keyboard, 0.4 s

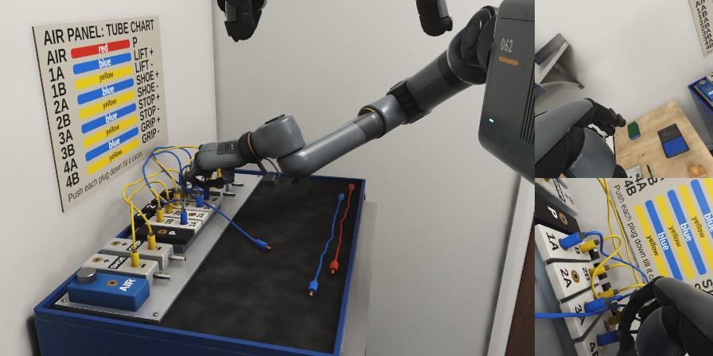R -139 389 992, -35 81 46, -93 -33 -13, 0, tips 16 38 106, 25 53 108, 6 44 70, -13 41 62. L 45 11 318, 0 100 0, 100 0 -1, 96, tips 17 13 122, 29 -106 123, 6 -107 125, -18 -107 121. Base. Camera 453, 0 35 94, 100 0 0

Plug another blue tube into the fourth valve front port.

R> f4 w1 thumb 0 3 -2 index 0 -2 -2 middle 0 0 -1 ring 0 1 -2
